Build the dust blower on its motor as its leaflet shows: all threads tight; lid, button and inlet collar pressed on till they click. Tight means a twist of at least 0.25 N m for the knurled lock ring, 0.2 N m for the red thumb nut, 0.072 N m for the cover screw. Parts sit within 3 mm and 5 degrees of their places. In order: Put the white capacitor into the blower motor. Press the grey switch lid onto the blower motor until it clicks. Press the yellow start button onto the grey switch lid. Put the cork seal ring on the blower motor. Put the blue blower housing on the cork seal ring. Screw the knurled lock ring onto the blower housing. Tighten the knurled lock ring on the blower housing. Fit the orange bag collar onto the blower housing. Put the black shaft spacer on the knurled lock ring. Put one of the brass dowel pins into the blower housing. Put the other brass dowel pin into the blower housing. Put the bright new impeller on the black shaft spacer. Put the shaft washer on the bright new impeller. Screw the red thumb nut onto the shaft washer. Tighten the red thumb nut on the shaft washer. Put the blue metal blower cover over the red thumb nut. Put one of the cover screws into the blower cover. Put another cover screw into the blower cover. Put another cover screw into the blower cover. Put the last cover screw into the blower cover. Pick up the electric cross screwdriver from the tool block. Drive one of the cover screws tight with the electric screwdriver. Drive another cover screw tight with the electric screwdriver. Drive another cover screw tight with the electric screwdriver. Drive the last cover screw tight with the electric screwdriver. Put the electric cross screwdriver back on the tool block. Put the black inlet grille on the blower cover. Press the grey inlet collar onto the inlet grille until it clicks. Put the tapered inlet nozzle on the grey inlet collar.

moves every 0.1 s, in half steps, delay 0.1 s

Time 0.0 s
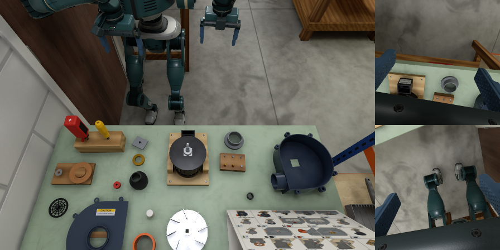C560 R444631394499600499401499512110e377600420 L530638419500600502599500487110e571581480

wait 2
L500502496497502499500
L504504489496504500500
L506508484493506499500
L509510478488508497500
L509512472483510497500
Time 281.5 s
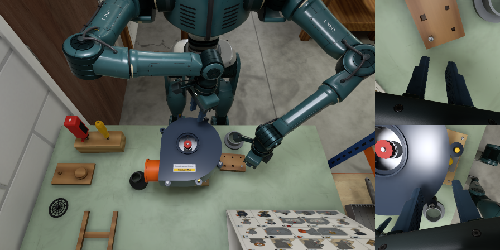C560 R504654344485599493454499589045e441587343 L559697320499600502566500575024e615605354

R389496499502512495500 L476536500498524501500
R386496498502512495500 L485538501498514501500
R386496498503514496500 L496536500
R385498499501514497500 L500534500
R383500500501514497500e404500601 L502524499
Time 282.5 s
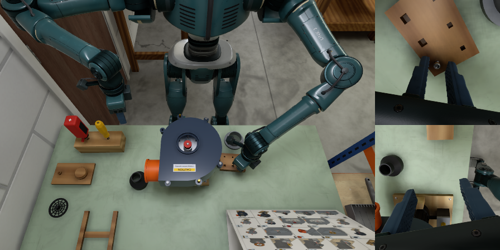C560 R436653345493600498479500598060e384589395 L555710320499600501578500563024e607612351

R390502501500514496500
R386498498502514495500
R388496497503512496500
R394498495501512497500
R408502492501512497500
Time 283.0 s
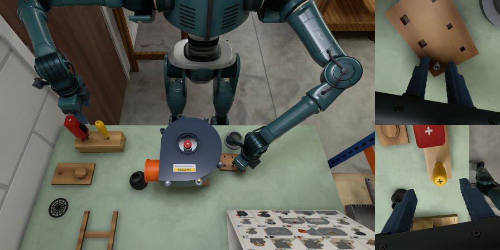C560 R408653345497600500490500600060e381591413 L555710320498600501578500563024e607612351

R427508495501510497500
R449512495500506500500
R471514498
R489510501500502500500
R498506501
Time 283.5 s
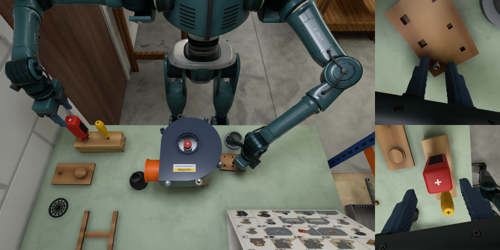C560 R393656344499600501496499600060e381592418 L555710320498600501578500563024e607612351

R500504500
hold
hold
L499500498
hold
hold
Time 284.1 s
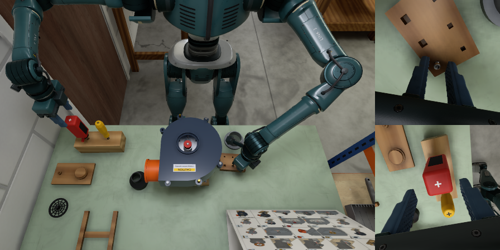C560 R393656344499600501497499600060e381592418 L555710320498600501578500563024e606612351

L500500500500500500476
hold
hold
hold
hold
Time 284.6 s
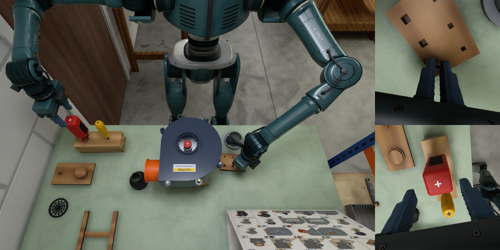C560 R393656344499600501497499600060e381592418 L555710320499600501578500563008e606612351

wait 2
L500498500
L498494501
L500488500
L500480500
L499472503
L496462502
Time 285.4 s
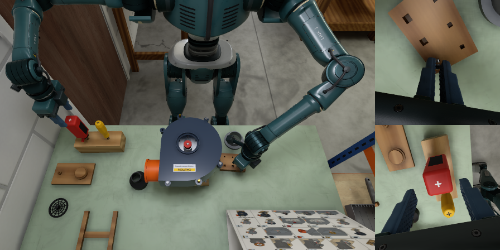C560 R393656344499600501497499600060e381592418 L554707320498600501578501563008e607611351

L491448500
L485430501502500499500
L477414502
L470402503
L465396505
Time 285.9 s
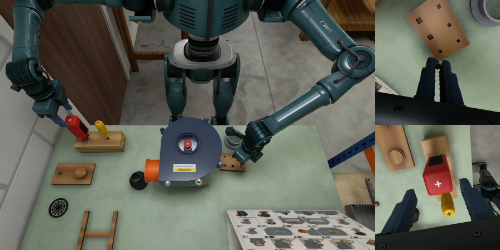C560 R393656344499600501497499600060e381592418 L551690320499600501578500563008e610602350

L462398509e491442491
L461398512
L459400511
L450412510
L439426511
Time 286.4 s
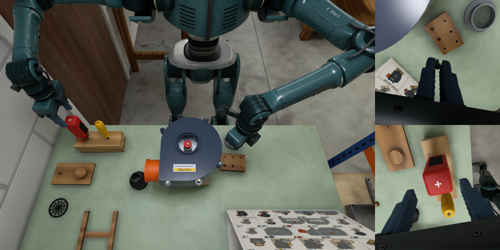C560 R393656344499600501497499600060e381592418 L540662323499600501578500563008e608587348

L419444516
L403460519
L394474523
L396484523
L394492523
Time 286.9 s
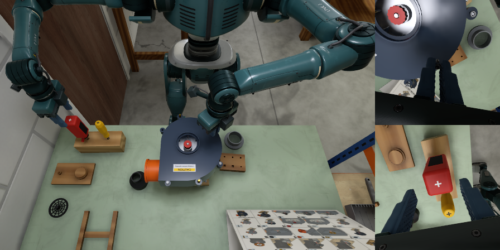C560 R393656344499600501497499600060e381592418 L517647328499600502578499563008e589581342

L396498523e402500493
L394506519e401504500
L397514515e401512507
L416522513
L437524512
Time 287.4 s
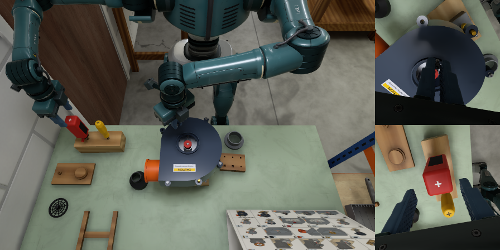C560 R393656344499600501497499600060e381592418 L488648333499600502578499563008e561582341

L460524508
L478522504
L489516501498500501500
L498510501
hold
